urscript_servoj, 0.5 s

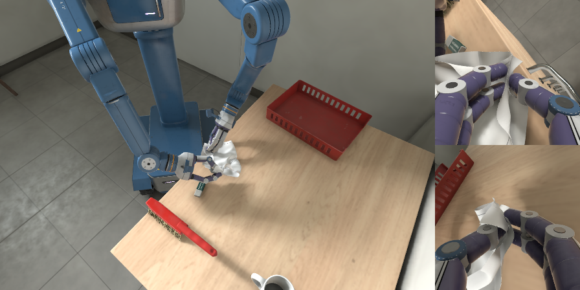R joints 74 -21 45 99 -51 -25, 550 194 53, 10 91 -40, 78 -33 -54, 0, tips 0 -8 146, 12 4 147, -12 4 146. L joints 90 22 111 127 -61 -159, 425 188 33, 53 -54 -66, -83 -17 -53, 0, tips 0 9 147, 12 -8 148, -12 -6 148. Torso joints 689. Camera 997 153 799, -60 6 -80, 13 99 -2
servoj([1.2850, -0.3716, 0.7873, 1.7365, -0.8928, -0.4288]) # right
rq_move(255) # right
set_thumb([0.000, -0.008, 0.146]) # right
set_index([0.012, 0.004, 0.147]) # right
set_middle([-0.012, 0.004, 0.146]) # right
servoj([1.5632, 0.3859, 1.9455, 2.2086, -1.0656, -2.7729]) # left
rq_move(255) # left
set_thumb([0.000, 0.009, 0.147]) # left
set_index([0.012, -0.008, 0.148]) # left
set_middle([-0.012, -0.006, 0.148]) # left
set_torso([0.689])

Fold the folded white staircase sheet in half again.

servoj([1.3545, -0.3753, 0.8817, 1.7729, -0.9303, -0.7988]) # right
rq_move(254) # right
set_thumb([0.000, 0.010, 0.137]) # right
set_index([0.012, -0.010, 0.141]) # right
set_middle([-0.012, -0.007, 0.141]) # right
servoj([1.5599, 0.3484, 1.9454, 2.2976, -1.1164, -2.7706]) # left
set_thumb([0.000, -0.006, 0.140]) # left
set_index([0.012, 0.004, 0.143]) # left
set_middle([-0.012, 0.007, 0.142]) # left
